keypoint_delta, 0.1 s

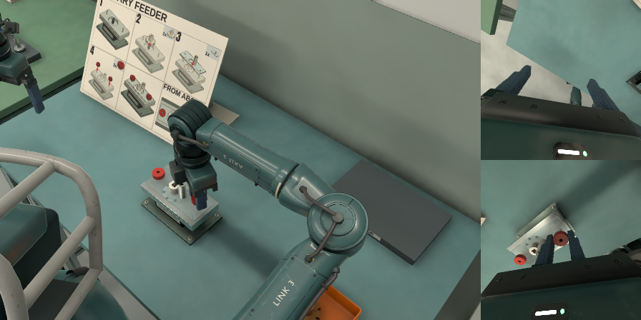R -84 768 599, 0 100 0, 42 0 -91, 27. L -493 695 812, 0 100 0, 94 0 -35, 110. Base. Camera 874, 0 74 67, 100 0 0

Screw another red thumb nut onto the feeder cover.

R500505501504500491496500509 B500500500
